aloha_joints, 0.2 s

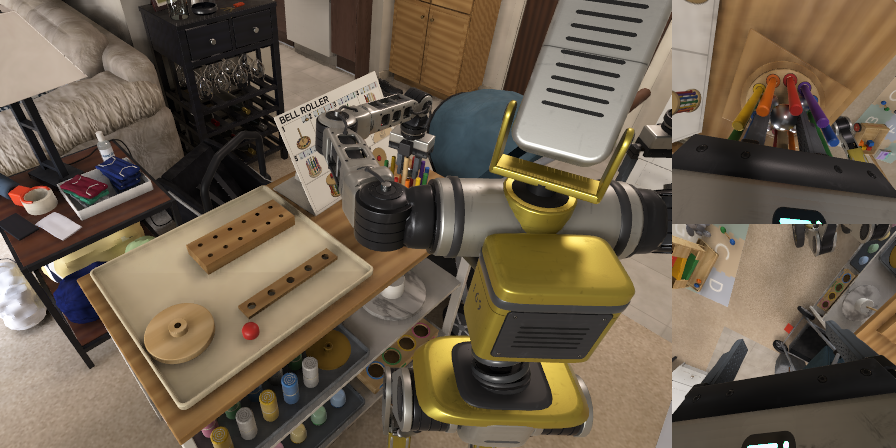R joints 46 85 -20 126 -77 113 -139, 298 -358 294, 0 0 -100, 0 100 0, 110. L joints 85 20 -93 66 -92 84 16, 546 112 131, 0 0 -100, -50 -86 0, 35. Torso joints 393. Base. Camera -483 281 858, 74 2 -67, 3 -100 0
[1.485, 0.350, -1.623, 1.157, -1.611, 1.466, 0.282, 0.32, 0.796, 1.481, -0.347, 2.198, -1.347, 1.970, -2.419, 1.00, 0.393, 0.000, 0.000, 0.000]

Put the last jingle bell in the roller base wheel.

[1.481, 0.349, -1.624, 1.155, -1.614, 1.461, 0.282, 0.28, 0.796, 1.482, -0.347, 2.198, -1.347, 1.970, -2.419, 1.00, 0.393, 0.000, 0.000, 0.000]
